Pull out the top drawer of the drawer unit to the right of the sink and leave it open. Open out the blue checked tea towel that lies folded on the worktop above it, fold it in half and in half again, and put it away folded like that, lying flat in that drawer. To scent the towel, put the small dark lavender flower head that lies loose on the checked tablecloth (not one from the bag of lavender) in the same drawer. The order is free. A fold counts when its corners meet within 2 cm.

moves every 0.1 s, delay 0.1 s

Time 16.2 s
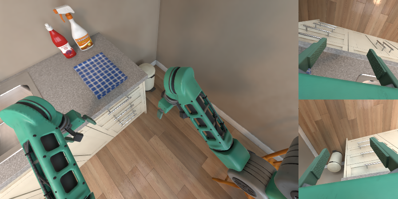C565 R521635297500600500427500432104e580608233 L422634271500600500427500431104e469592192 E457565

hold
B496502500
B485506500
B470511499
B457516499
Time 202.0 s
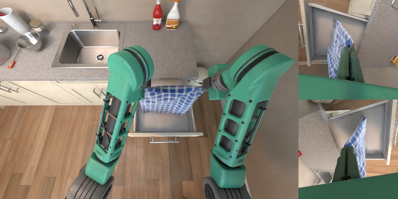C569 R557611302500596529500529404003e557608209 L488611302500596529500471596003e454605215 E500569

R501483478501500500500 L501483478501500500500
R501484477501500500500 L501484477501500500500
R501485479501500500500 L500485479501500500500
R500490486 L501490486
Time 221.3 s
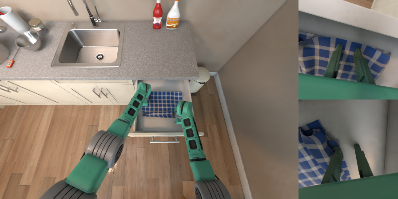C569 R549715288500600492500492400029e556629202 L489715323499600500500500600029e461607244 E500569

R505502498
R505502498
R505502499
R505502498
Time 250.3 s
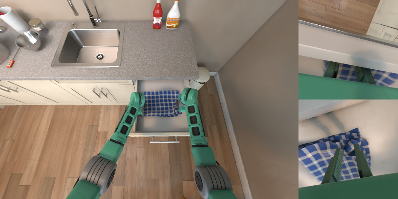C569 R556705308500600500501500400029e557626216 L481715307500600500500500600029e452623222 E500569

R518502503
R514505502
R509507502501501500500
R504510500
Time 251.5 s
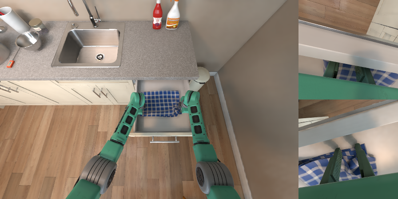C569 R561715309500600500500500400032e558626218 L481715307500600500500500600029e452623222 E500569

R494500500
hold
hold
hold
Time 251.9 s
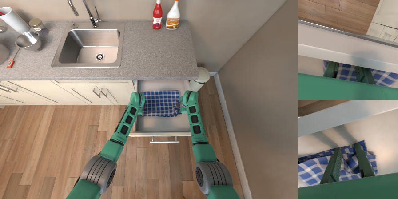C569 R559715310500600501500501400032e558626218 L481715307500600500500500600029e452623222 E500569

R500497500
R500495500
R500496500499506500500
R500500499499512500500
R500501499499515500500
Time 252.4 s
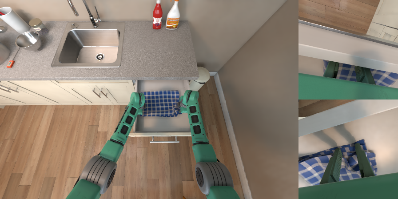C569 R559713310500600500494500400032e558625218 L481715307500600500500500600029e452623222 E500569

R500500499499515500500
R500500500499515500500
R500500500499515500500
R500501499499515500500
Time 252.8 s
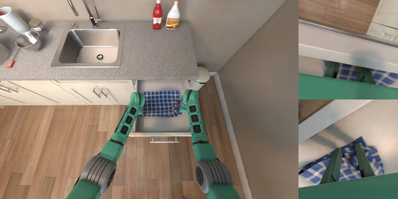C569 R559714309500600499473499404032e558625219 L481715307500600500500500600029e452623222 E500569

R500500500500515500500
R500503500500510500500
R500505500
R500506500
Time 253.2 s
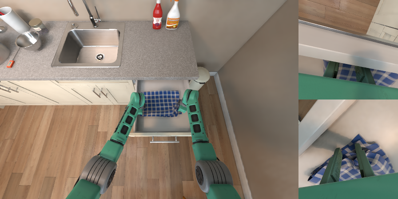C569 R559714309500600498457498410032e558625220 L481715307500600500500500600029e452623222 E500569

R500504500
R500503499
hold
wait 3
R499502499498500501500
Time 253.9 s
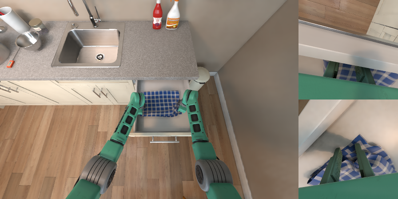C569 R559715310500600498457498410032e558625220 L481715307500600500500500600029e452623222 E500569

R499502498497500502500
hold
R500502498499499500504
R500502497500495500500
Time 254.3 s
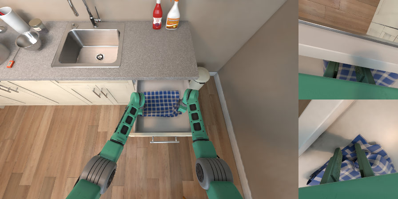C569 R559715310498600496458495410032e558625222 L481715307500600500500500600029e452623222 E500569

R500502496500490500508
R501502495500488500500
R501501496500487499512
R501501495500487499500
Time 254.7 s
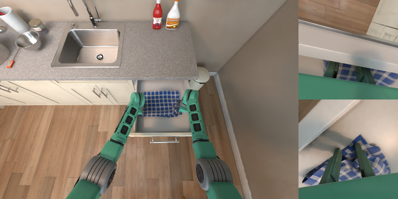C569 R559715309499600496469496405039e558625220 L481715307500600500500500600029e452623222 E500569

R501502495500488500500
R501503496500492500500
hold
hold
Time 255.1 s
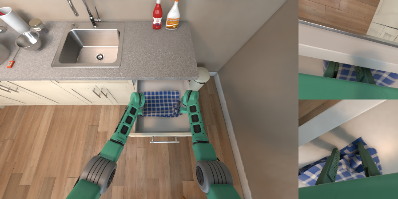C569 R560715308500600497482497402044e558625219 L481715307500600500500500600029e452623222 E500569

hold
R500502497499500500500
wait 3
R501497498
R502493498499500500490
R502490502500504500490
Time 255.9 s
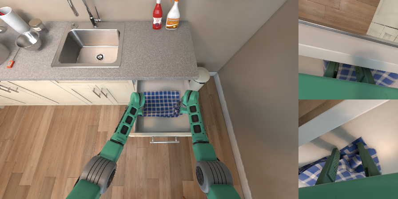C569 R560714308500600496482496402044e558625219 L481715307500600500500500600029e452623222 E500569

R502491506500508500480
R502494509499512500500
R503497511499515500500
R503497512500517500500
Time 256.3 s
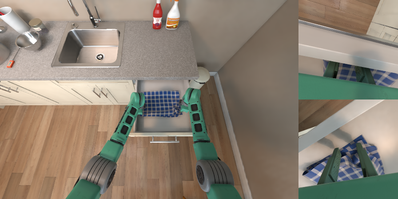C569 R561711310499600496470495405034e559624222 L481715307500600500500500600029e452623222 E500569

R503498511500516500500
R502499507500511500500
hold
hold
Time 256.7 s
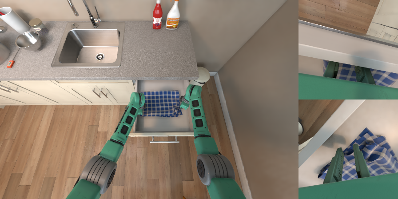C569 R562710314498600496453496412024e559623225 L481715307500600500500500600029e452623222 E500569

hold
hold
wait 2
R496499498499502501518
R492498496499505501500
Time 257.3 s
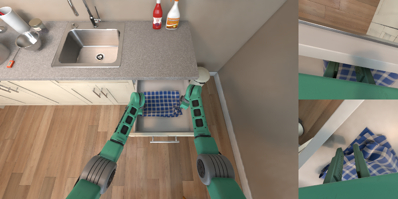C569 R562710314498600496453496412024e559623225 L481715307500600500500500600029e452623222 E500569

R490497495499507501500
R490497494499507501500
R491496496499507501500
R492498496499506500500
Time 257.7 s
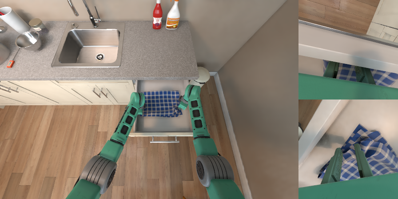C569 R558709312496600495445494417038e558623223 L481715307500600500500500600029e452623222 E500569

R495503497499504500500
R498509498
R500511500499500501500
R500511500499500501500
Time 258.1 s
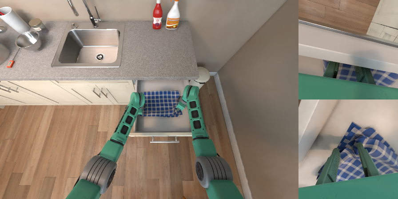C569 R556711311496600494441492420042e558623224 L481715307500600500500500600029e452623222 E500569

R500509500
R500507500
R501504500501500500500
R501503500
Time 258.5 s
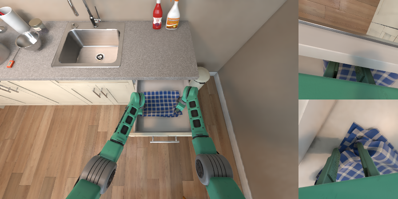C569 R556714311495600493441491420042e558623225 L481715307500600500500500600029e452623222 E500569

R500503499
hold
hold
hold
hold
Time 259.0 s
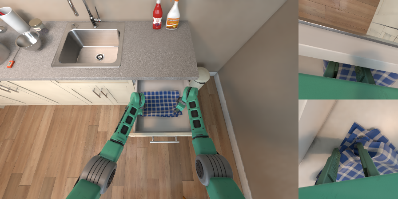C569 R556714312495600494441492420042e558623225 L481715307500600500500500600029e452623222 E500569

R500502498501500499500
R500502498501499498503
R500502497501496498500
R501502497501492499505
R501502496500490500500
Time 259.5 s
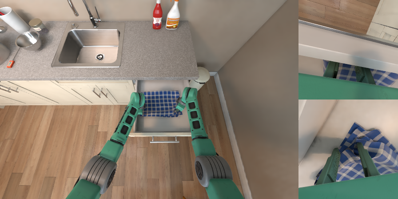C569 R557714311497600496444495417042e558624223 L481715307500600500500500600029e452623222 E500569

R501501496500490500508
R501501496500490500500
R501502495500491500504
R501502495500491500500
